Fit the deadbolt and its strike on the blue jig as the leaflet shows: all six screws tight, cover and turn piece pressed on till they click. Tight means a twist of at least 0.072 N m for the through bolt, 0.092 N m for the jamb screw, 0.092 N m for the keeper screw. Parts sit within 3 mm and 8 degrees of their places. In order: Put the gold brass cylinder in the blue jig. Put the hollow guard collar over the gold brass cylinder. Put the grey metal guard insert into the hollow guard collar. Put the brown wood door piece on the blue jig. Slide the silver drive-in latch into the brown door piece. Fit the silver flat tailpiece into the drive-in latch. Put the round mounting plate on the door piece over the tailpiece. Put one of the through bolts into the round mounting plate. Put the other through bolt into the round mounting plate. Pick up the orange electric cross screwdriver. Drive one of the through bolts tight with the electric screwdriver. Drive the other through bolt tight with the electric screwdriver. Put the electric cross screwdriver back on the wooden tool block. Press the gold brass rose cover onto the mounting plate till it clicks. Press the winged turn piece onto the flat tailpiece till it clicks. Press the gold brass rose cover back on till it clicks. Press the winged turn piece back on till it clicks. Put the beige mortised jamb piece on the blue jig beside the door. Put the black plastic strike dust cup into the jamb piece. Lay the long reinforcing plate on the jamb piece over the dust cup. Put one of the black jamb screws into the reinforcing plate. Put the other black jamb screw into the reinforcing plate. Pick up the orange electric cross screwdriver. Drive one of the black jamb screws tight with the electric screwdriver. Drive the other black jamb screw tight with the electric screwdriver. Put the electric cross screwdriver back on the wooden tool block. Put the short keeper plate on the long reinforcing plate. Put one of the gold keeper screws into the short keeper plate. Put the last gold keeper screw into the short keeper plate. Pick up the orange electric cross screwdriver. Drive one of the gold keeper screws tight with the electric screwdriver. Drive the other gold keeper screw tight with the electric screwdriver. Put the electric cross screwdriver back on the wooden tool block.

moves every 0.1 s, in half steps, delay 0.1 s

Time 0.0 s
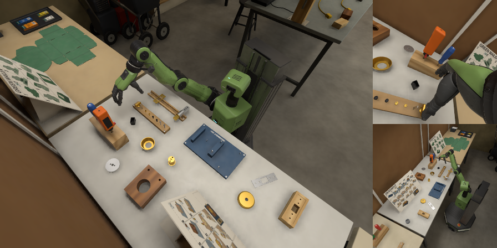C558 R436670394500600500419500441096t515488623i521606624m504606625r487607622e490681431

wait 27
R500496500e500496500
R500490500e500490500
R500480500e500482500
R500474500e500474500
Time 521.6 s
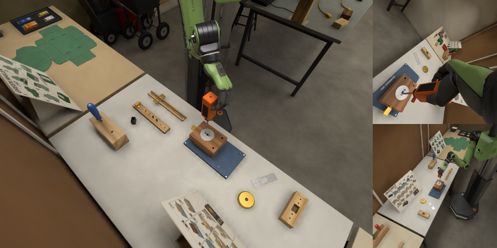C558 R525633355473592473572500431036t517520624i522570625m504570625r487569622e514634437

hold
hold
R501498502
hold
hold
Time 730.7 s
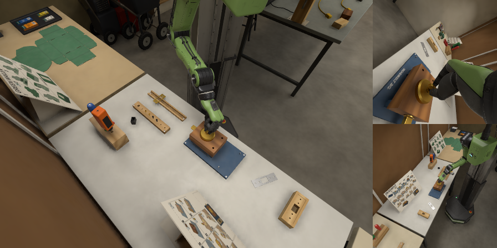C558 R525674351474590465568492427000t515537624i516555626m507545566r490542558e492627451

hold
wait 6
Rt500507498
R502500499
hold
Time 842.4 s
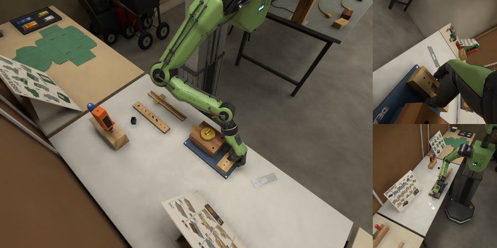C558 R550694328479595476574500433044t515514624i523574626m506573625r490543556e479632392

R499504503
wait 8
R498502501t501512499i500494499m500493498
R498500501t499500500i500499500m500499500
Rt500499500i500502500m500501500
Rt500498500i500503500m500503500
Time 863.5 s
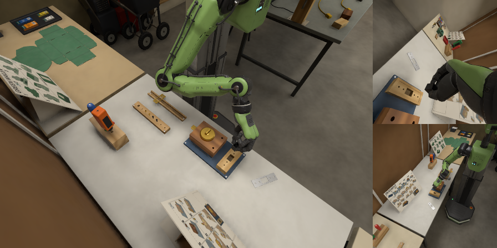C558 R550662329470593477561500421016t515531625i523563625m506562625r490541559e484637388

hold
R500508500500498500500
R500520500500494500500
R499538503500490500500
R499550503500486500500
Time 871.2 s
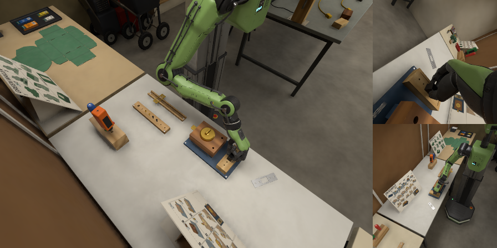C558 R550687329474592472576502435016t515531625i524563626m506562625r490541559e484639400

hold
R500504500
Rt502508498i499497499
R500504500
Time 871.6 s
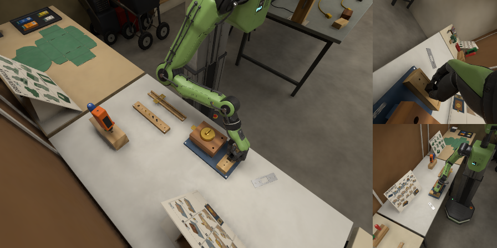C558 R550688329474592472576502435016t514532625i524563626m506563625r490541559e484639400

R500504500500498500500
hold
hold
hold
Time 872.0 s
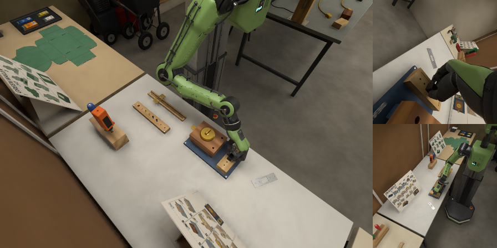C558 R550688329474592472576502436016t516532625i523563626m506563625r490541559e484639400

R500500500
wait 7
R500502500
hold
R500504500
hold
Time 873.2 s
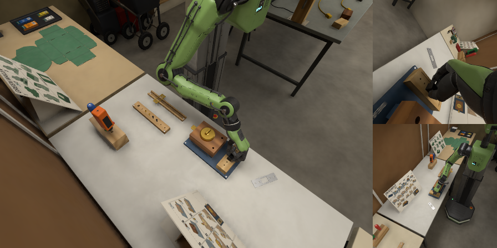C558 R550689329474592472577502436016t516532625i523563625m506563625r490541559e484639400

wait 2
R500502500t500504499i500498500m500498500
Rt500501500i500501500m500500501
Rt500499500i500502500m500502500
Rt500498500i500503500m500503500
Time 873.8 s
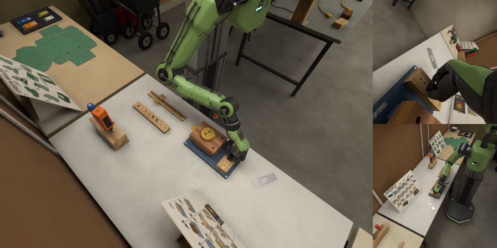C558 R550689329474592472577502436017t516531625i523563625m506563626r490541559e484639400

Rt500496499i500505500m500504499
Rt500494499i500507500m500504499r500500502
Rt500496500i501508501m500503500r500499504
Rt500498500i501508501r500499505
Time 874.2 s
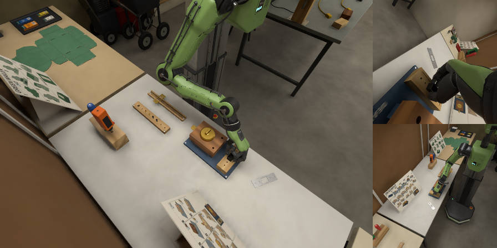C558 R550689329474592472577502436024t515527624i523565624m506567625r490541559e484639400

Ri501509501r500499504
Rt500501500i502509502r500500503
Ri502510502
Ri502510502
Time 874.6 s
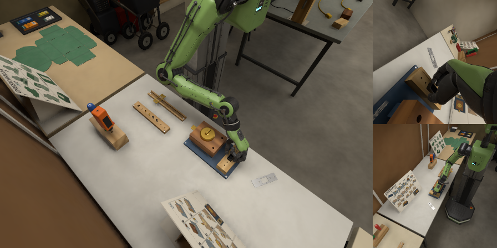C558 R550689330474592472576502436027t515525625i523566624m506568625r490540565e484639400

Ri502511502
Ri502511502
Ri502512502
Ri502513502
hold
Ri502514502
hold
Rt500494500i502522501m500506500
R505498494i502523501
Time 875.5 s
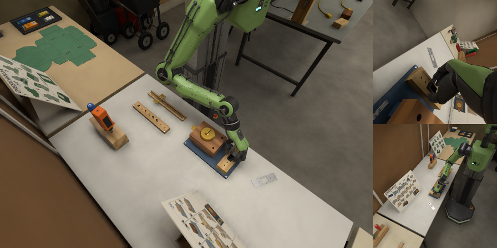C558 R549689330474592472576502436028t515525625i523568625m506569625r490540566e484639400

R506496494500502500500i502524500
R508496491i502524500
R505498494i500499500
R501492497i499486500
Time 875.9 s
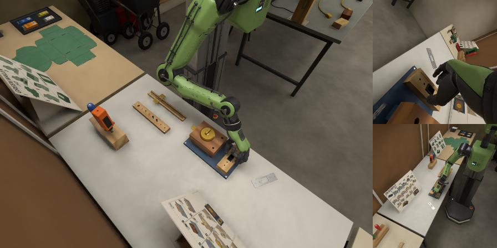C558 R550688329474592472576502435048t515520625i525590625m506574625r490540566e485639400

R498490501500502500500i499485500
R498490501i499491500
R499492498500502500500
R499492498i500498500
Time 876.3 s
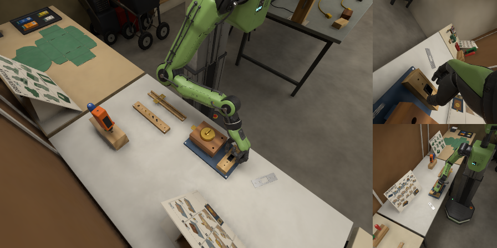C558 R550686329473592473575502434041t515519625i524576626m506574625r490540566e484639399

R500490500
R499490503500502500500
R501490502
R502492499
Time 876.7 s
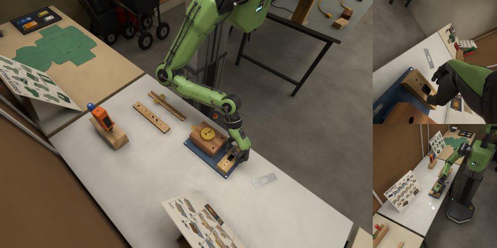C558 R550684329473592473574502433040t515519625i524574626m506574625r490540566e484639398

R502494499
hold
hold
hold
hold
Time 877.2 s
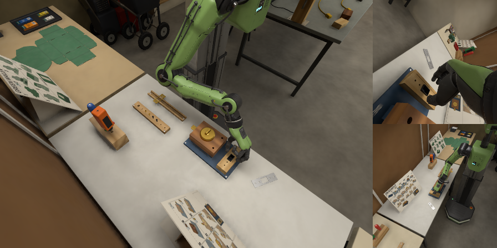C558 R550683329473592473574502433040t515519625i524574626m506574625r490540566e484639398

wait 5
B500500505
B500500518
B500500537
B500500553
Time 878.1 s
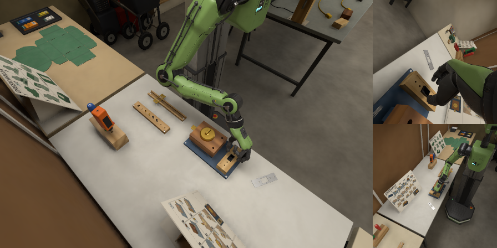C558 R554683329474592472576502436040t515519625i524574626m506574625r490540566e486639395

R504500499 B500500563
B500500565
B500500559
B500500548
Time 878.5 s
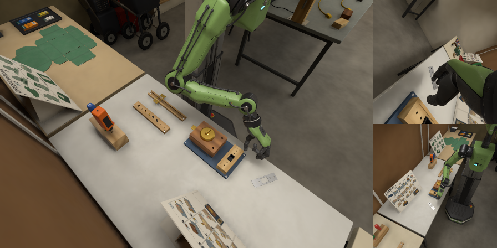C558 R573683331478592468585502448040t515519625i524574626m506574625r490540566e495639387

B500500531
R498498501
R496500499
R496500499
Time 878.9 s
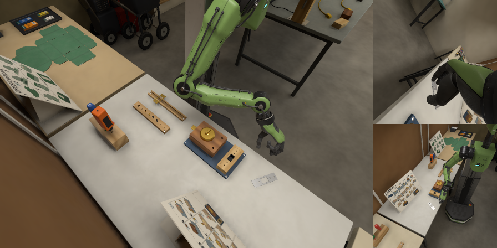C558 R585683335481592466590502457040t515519625i524574626m506574625r490540566e501639382

hold
hold
hold
Ri500501500
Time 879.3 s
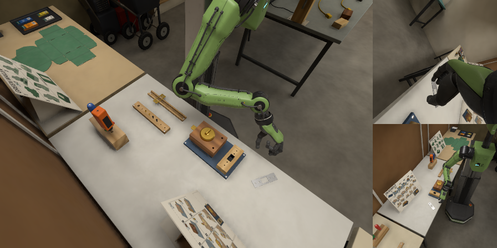C558 R584683334482592466590502457040t515519625i524574626m506574625r490540566e501638382

Rt500495501i499506501m500494497
Rt499485501i496517501m499481484
Rt500475500i495522500m499472466
Rt500474497i494520498m500477460
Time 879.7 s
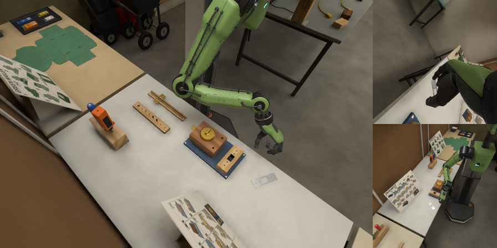C558 R584683334482592466590502456052t515505626i521591627m505554607r490540566e501638382

Ri494515497m501490468
Rt500492498i496508498m501498487
Rm501499494
Rm500500497
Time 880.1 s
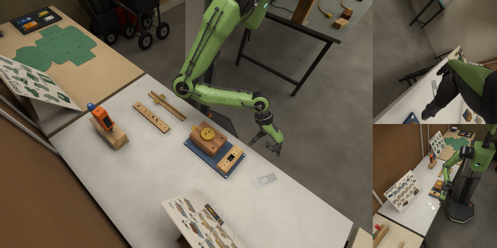C558 R584683334482592466590502456072t515488623i515605624m506543578r490540566e501638382

R499500498t500511502i500495502
R500502494501504497500i500488502
R500502487501508497500t500513501i500489501
R500504481503514495500t500509497i500489496
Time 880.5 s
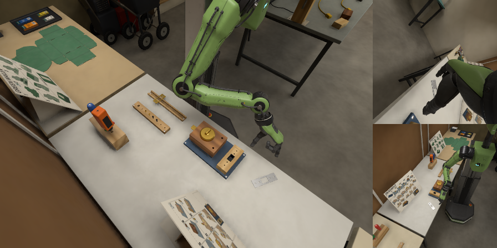C558 R584684333482593467589501454055t515499625i515594626m506544575r490540566e501638381

R500508473504518492500t500509492i500490490
R500510468505522490500t500510486i501487483
R501512464507524487500t501510485i501489486
R503512463507526487500t500505491i500497492
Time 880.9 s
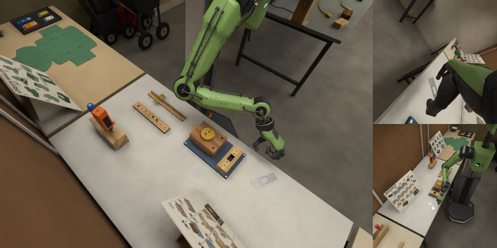C558 R584686327484595474581498441033t516513612i516578609m506544575r490540566e502638378

R502514461507526487500t500504496i500501500
R502514461507528487500t500504498i500498499m500500498r500500499
R501516462507528487500i500497499m500500499r500500501
R499518465507526487500t500501500i500499499r501500500
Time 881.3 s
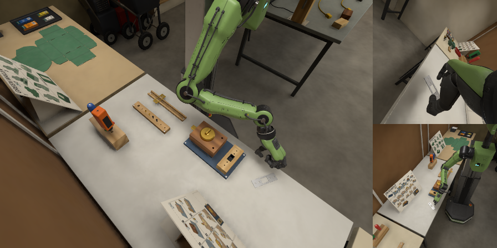C558 R585689321487597481569495428028t516517607i516577608m506544574r490540565e505638375

R500522466507526487500t500500499i500499500m500500501r500500501
R498524467507526489500
R500524468507526487500
R499524469507526487500
